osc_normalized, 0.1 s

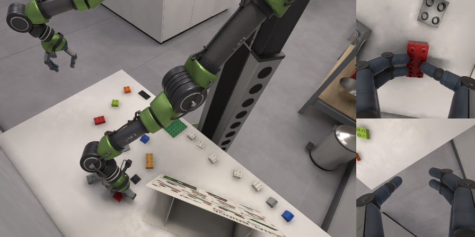R 647 -227 963, -1 0 -100, 100 1 -1, 46, tips 0 -33 146, 12 31 146, -12 31 146. L 521 321 778, 0 0 -100, -68 74 0, 17, tips 0 16 128, 12 -18 130, -12 -18 130. Base. Camera 488 618 1629, -28 -54 -80, -94 33 11

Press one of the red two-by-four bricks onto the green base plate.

[0.000, 0.000, 0.000, 0.000, 0.000, 0.000, 0.26, 0.000, 0.000, 0.000, 0.000, 0.000, 0.000, 0.000, 0.000, 0.000, 0.001, 0.000, -0.004, 0.000, 0.000, 0.000, 0.67, 0.000, 0.009, 0.008, 0.000, 0.000, 0.000, 0.000, 0.000, 0.000, 0.000, 0.000, 0.000]
